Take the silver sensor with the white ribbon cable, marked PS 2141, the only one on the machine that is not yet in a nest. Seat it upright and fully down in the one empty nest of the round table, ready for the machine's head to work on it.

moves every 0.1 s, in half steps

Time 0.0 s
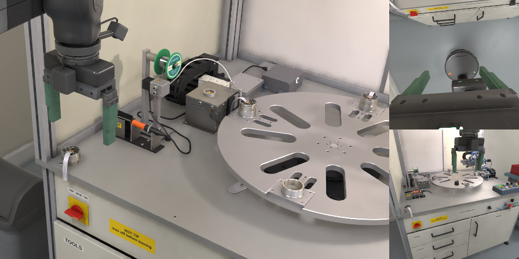C530 R459627464500600500584500445110e427544380

R500500500500500500460
R498506510502496501460
R494516526504492500460
R489526543504488500500
R486534557507482499473
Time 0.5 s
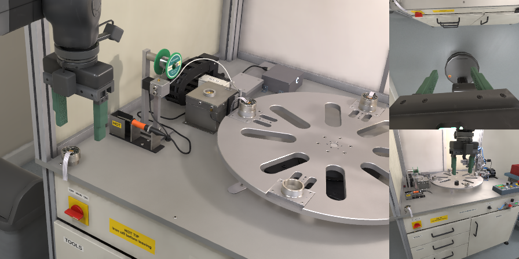C530 R457631471500600503588501452070e427544385

R485542571509478499500
R482548579511476500500
R482552583513476499500
R481552585513474499500
R479552584512474498500
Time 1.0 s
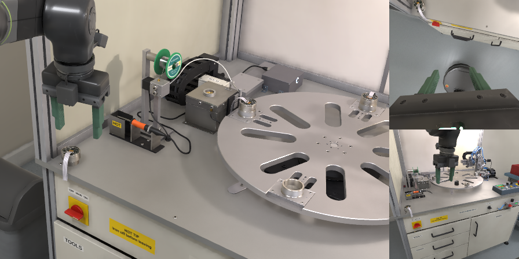C530 R452645494499599512597504474066e428548404

R479550584513474499500
R479550584513474499500
R479550584513474501500
R479550584513474501500
R481550585513474499500
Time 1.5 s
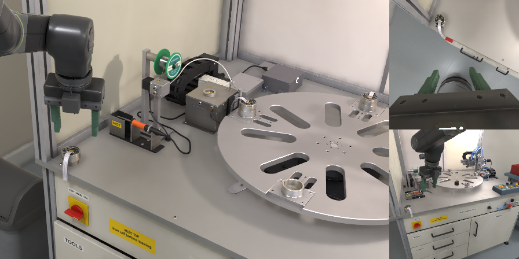C530 R446660518495597522600505499066e428556425

R479550584512474498500
R480550582512474498500
R481552581513474499500
R479554580513474499500
R480556576513474501500
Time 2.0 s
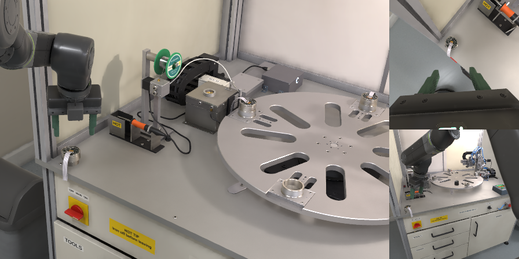C530 R440675542490595531597502525066e428569445

R479560574513474501500
R484558562511480500500
R488552547507488499500
R492542531
R493532517
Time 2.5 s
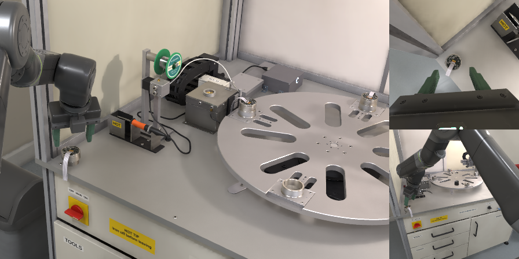C530 R436690556486593534593500537066e427584459

R497520507
hold
hold
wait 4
R500496496
hold
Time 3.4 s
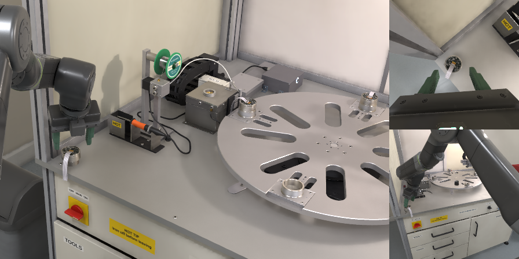C530 R436692556486593535593500537066e427586460

hold
hold
R499508502500498500500
R498518506
R494526509500496500500
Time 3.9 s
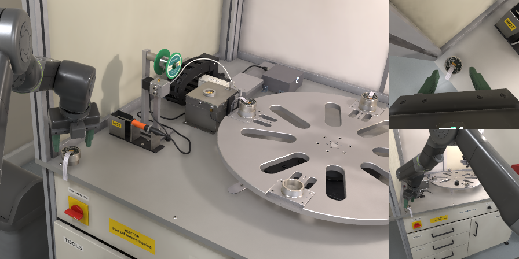C530 R436695558486593534592500538066e427587461

R494530510
R494530510500496500500
R494522509502498501494
R498516506
R499510502
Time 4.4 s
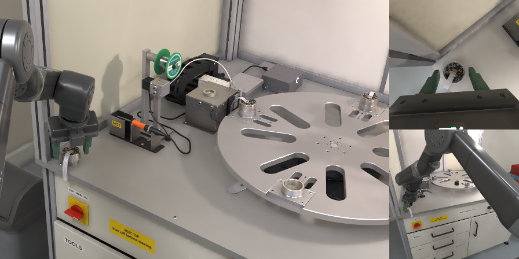C530 R434702561485593535592500540060e426593466

hold
R499500497
R501498498500500500473
R501498498
hold
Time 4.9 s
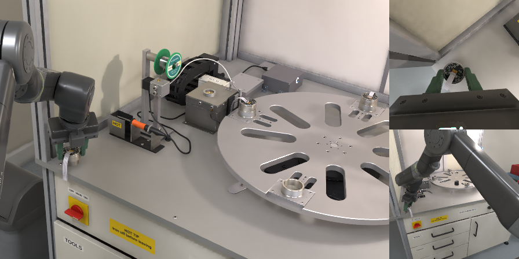C530 R434702561485593534592500540045e426594466

hold
hold
hold
R501482498
R501462498
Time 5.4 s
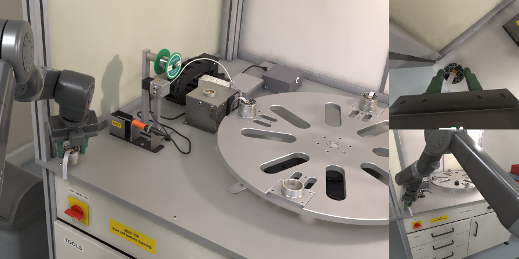C530 R434700561485593534592500540045e426593466

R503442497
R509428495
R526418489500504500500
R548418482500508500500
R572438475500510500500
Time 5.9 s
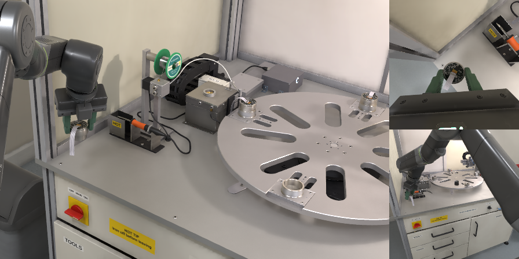C530 R442681558487593535593500536045e429583458

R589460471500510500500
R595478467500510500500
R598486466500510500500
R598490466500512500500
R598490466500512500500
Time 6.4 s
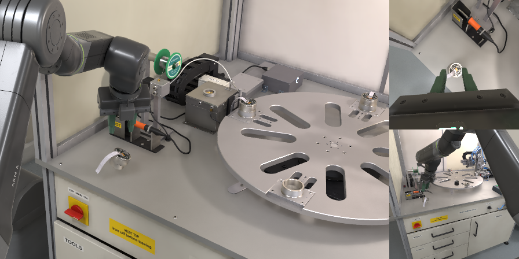C530 R469676549490593536596500526033e441578453

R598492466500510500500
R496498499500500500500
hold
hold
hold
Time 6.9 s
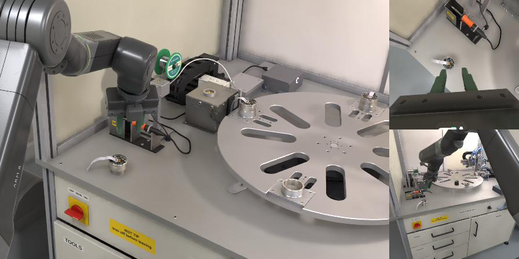C530 R471676549491593536597500525033e443578452

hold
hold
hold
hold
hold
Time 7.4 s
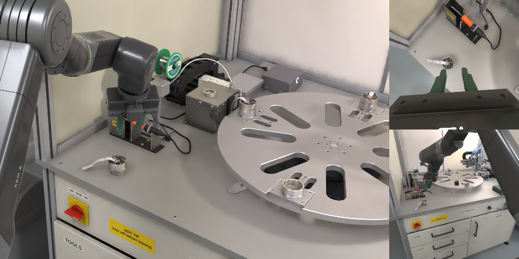C530 R471676549490593536597500525033e443578452

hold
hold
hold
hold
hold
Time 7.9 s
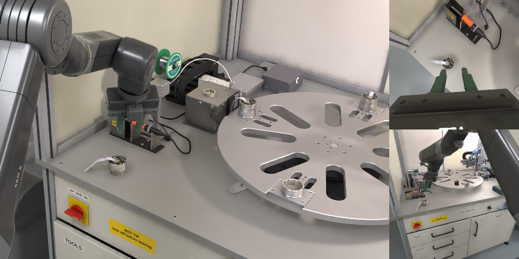C530 R471676549490593536597500525033e443578452

hold
hold
hold
R496502499500514500539
R492506499500530500500
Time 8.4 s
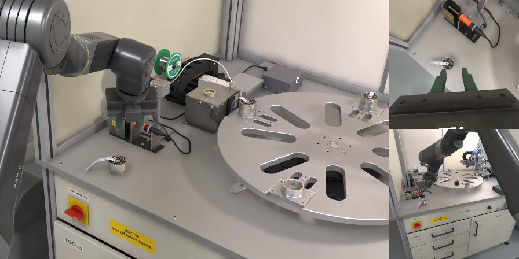C530 R471676549493593537598500518035e443578452

R489508500497536501500
R487510501497536501500
R487514501498536499500
R485514500498536499500
R485514500499536502500
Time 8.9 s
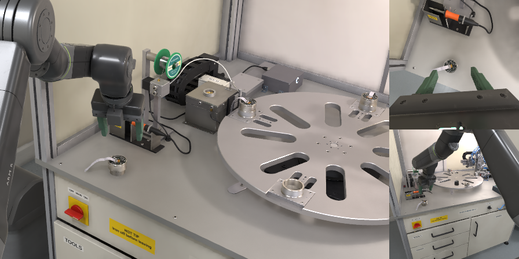C530 R467680550505594535598501482072e437578453

R484514502499536502500
R484516502498534499500
R483518500498534499500
R485520500497536501500
R487520499499536502500
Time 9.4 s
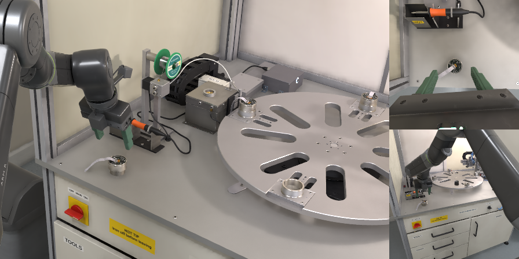C530 R462686551516594529587501450072e432582457

R489520500500536500500
R492518499498536499500
R496518500497536501500
R498518499499536502500
R501516498499534502500
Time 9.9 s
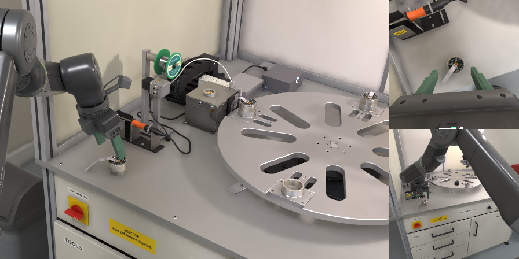C530 R460691551524595521564501423072e429587462

R503510497497532501500
R503506497498520499500
hold
hold
R501498496
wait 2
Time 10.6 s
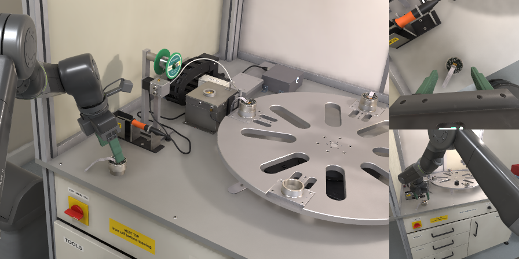C530 R461693551526595517555500416072e428590464

R504514500500502500500
R509528504
R513536505
R511532504502502501488
R510526502
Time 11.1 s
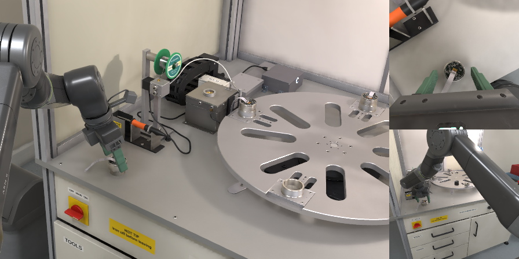C530 R463701553526595517553500415072e429595467

R506516500
R503508499
hold
hold
R501498496500500500473
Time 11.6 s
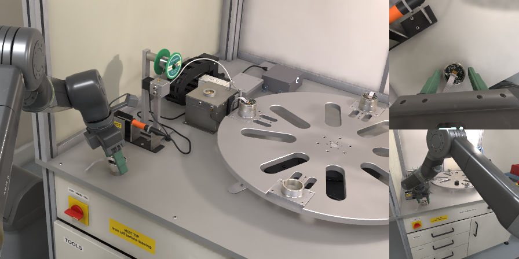C530 R464703553526595517553500415050e430597468

hold
hold
hold
hold
hold
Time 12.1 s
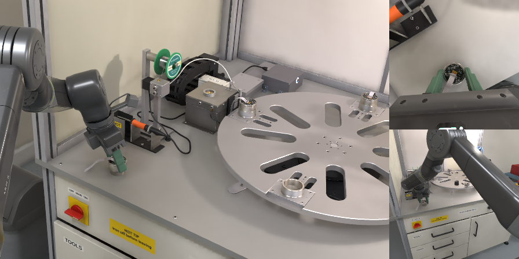C530 R464703553526595517553500415045e430597468

hold
R501480498
R501460498
R503440497500496500500
R509426495500492500500
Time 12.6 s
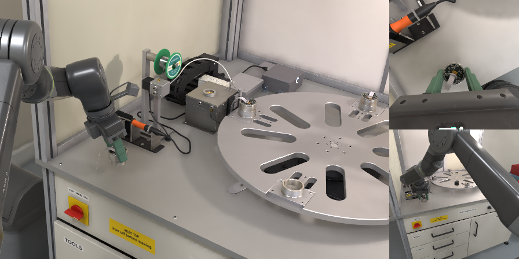C530 R465694553526595517555500416045e430593465

R529416488500486500500
R553418480500478500500
R578438473500474500500
R591462467500472500500
R598478466500472500500
